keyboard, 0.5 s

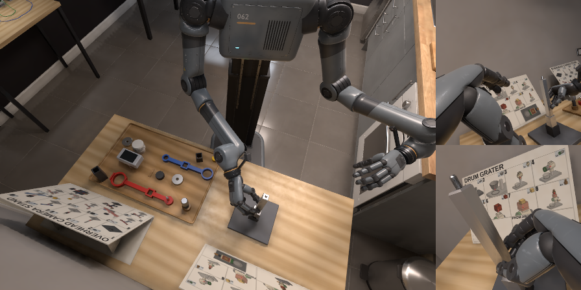R 147 829 229, 76 54 -36, -41 -3 -91, 14, tips 17 28 123, 25 59 125, 6 59 125, -14 43 56. L 472 697 310, -74 67 -9, 47 61 64, 96, tips 17 13 122, 29 -106 123, 6 -107 125, -18 -107 121. Base. Camera 976, 1 86 51, 100 -1 0

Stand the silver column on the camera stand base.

R> z6 thumb -4 -32 11 index 1 17 6 middle 0 16 7
